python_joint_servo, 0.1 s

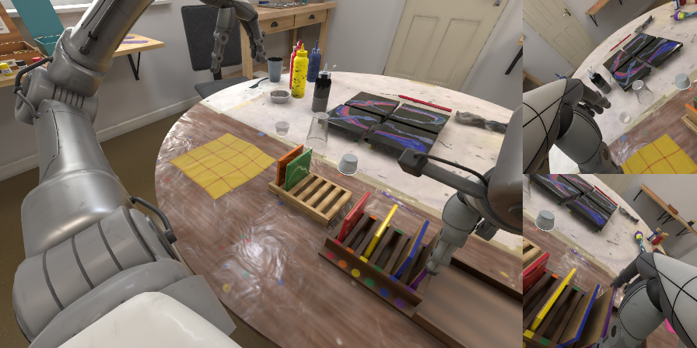R joints 106 37 -69 120 -104 96 -78, 442 39 115, 0 0 -100, 100 5 0, 61, tips 10 -1 134, 17 103 137, 7 49 67, -12 47 60. L joints 8 92 41 120 96 -99 34, 445 507 263, 0 0 -100, -100 0 0, 104, tips 9 10 133, 25 -112 135, 7 -113 135, -11 -113 131. Torso joints 456. Base. Head 48 40. Camera 110 65 414, 51 56 -65, 74 -67 0
right.servo_j([1.857, 0.648, -1.209, 2.090, -1.813, 1.667, -1.363])
right.gripper.move(0.061)
right.move_thumb(0.010, -0.001, 0.134)
right.move_index(0.017, 0.103, 0.137)
right.move_middle(0.007, 0.049, 0.067)
right.move_ring(-0.012, 0.047, 0.060)
left.servo_j([0.132, 1.598, 0.708, 2.102, 1.668, -1.732, 0.585])
left.gripper.move(0.104)
left.move_thumb(0.009, 0.010, 0.133)
left.move_index(0.025, -0.112, 0.135)
left.move_middle(0.007, -0.113, 0.135)
left.move_ring(-0.011, -0.113, 0.131)
torso.move(0.456)
base.move(0.000, 0.000, 0.000)
head.move(0.839, 0.706)

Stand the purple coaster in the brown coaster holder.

right.servo_j([1.849, 0.642, -1.217, 2.092, -1.825, 1.664, -1.356])
right.gripper.move(0.045)
right.move_thumb(0.008, 0.016, 0.135)
right.move_index(0.017, 0.091, 0.139)
right.move_middle(0.007, 0.048, 0.068)
